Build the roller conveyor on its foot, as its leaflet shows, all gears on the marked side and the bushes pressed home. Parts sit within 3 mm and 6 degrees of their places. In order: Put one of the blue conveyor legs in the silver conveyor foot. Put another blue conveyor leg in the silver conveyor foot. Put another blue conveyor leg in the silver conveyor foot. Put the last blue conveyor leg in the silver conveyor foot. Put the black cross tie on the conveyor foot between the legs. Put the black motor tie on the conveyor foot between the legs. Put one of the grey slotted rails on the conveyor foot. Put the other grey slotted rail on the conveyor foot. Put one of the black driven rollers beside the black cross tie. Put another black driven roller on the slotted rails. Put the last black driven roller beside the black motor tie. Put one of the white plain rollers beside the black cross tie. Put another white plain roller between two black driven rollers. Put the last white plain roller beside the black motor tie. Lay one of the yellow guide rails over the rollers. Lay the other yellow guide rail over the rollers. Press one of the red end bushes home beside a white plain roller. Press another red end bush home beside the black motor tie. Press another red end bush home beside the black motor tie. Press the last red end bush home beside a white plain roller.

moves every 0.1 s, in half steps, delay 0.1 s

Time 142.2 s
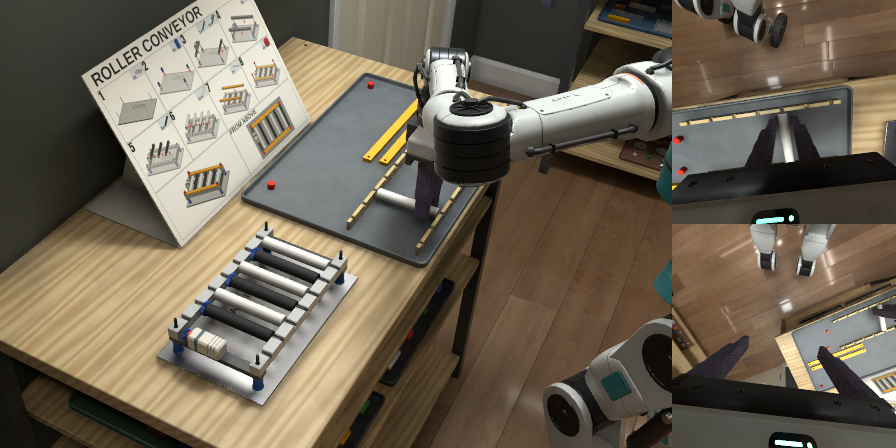C540 R608660598500600500414500449128e681605609 L543725529500600500454500411030e541640455

hold
hold
L500500500500500500470
hold
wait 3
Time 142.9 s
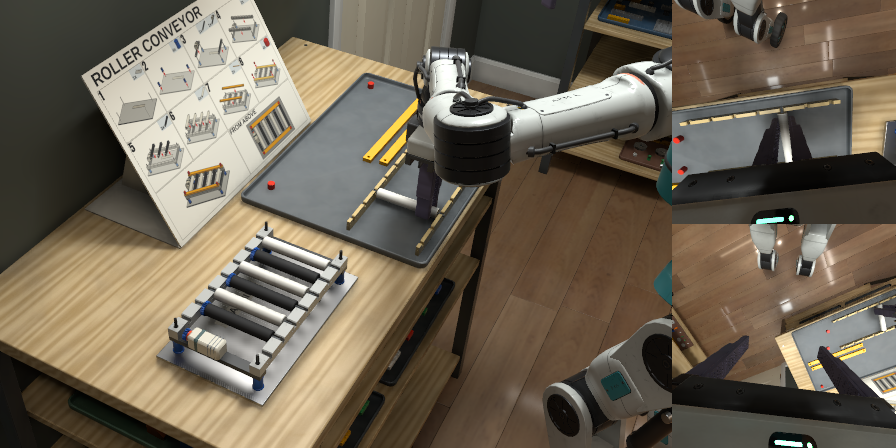C540 R608660598500600500414500449128e681605609 L543725529500600500454500411017e542640455

hold
L500494500
L500486500
L500468500
L498448501
L486434484
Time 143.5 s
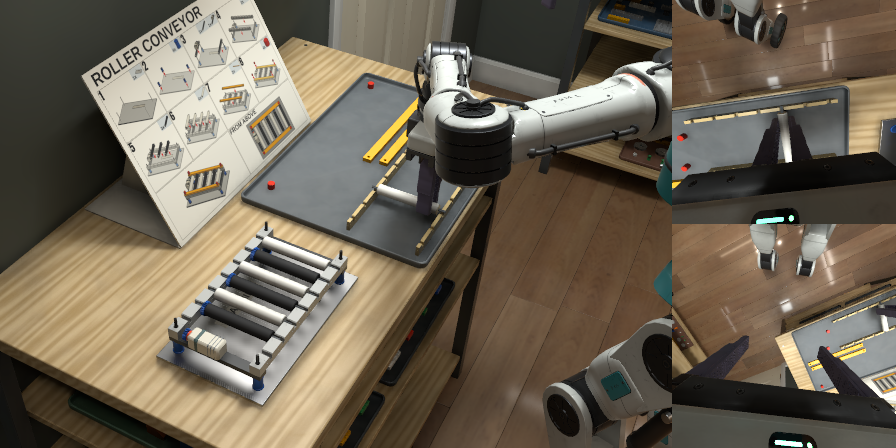C540 R608660598500600500414500449128e681605609 L543721529500600500454500411017e542639454

L464430455
Re500500500 L444446428e538512437
L430470412e545522434
L423488403
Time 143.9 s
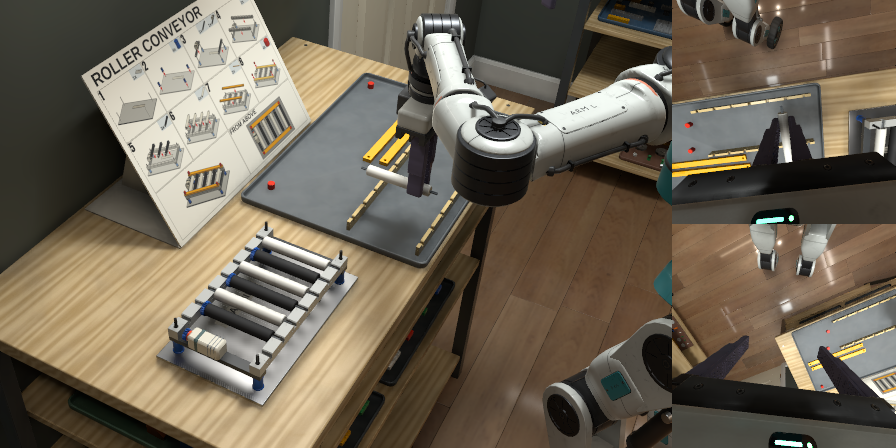C540 R608660598500600500414500449128e681605609 L534706517500600501453501411017e550641441

L422498400
L422500400
L421500402e532510468
L419500403e521508480
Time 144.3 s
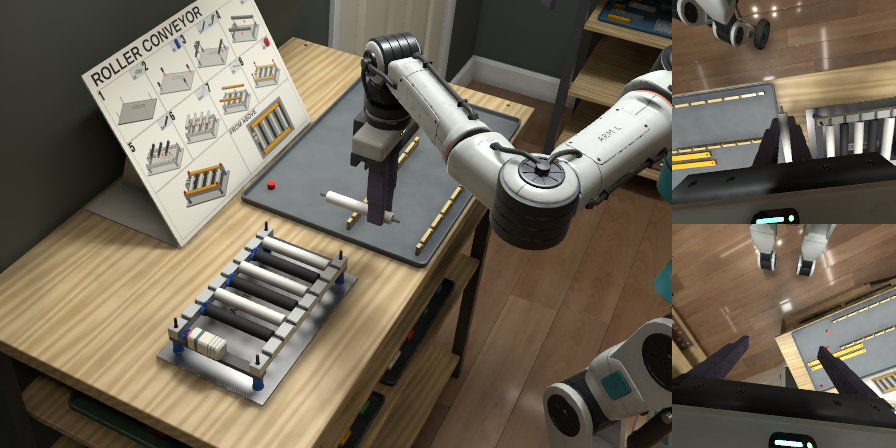C540 R608660598500600500414500449128e681604609 L519705498501600501454501411017e557643433

L420502400e515506487
L420502400e508502493
L418500401e500496500
L418500401e489496510
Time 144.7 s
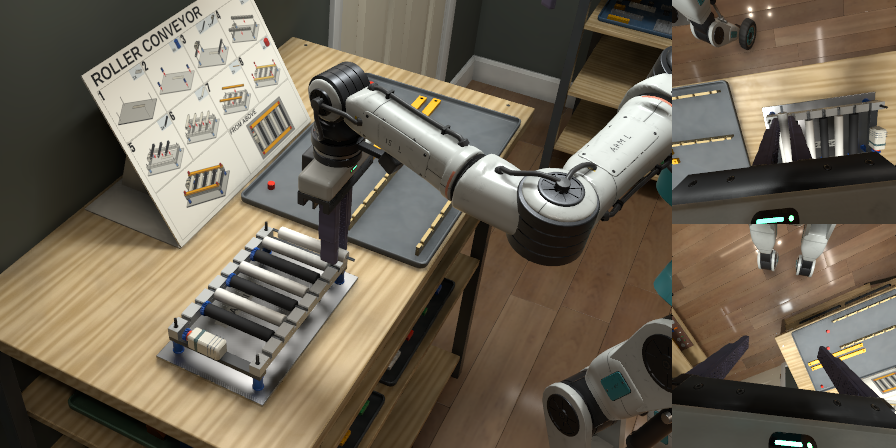C540 R608660598500600500414500449128e681605609 L502706476501600501454502411017e561645430

L419502403
L422502406
L426502411
L440500427
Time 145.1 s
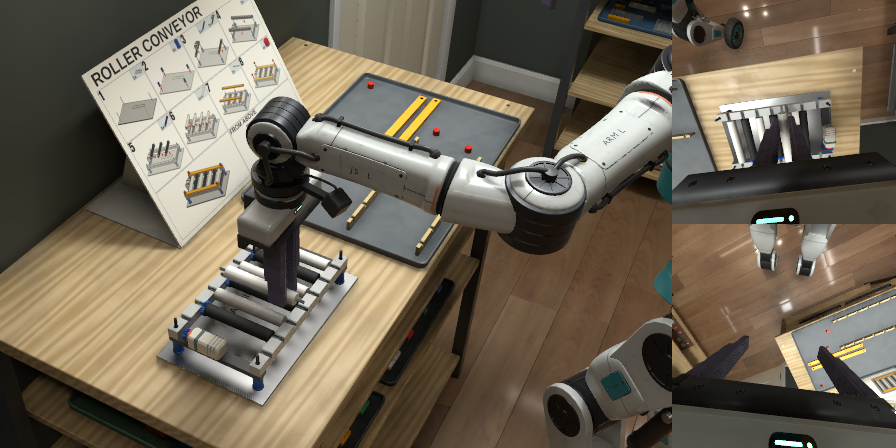C540 R608660598500600500414500449128e681604609 L485706455502600502454502411017e557643433

L459500453
L475500475
L488500489
hold
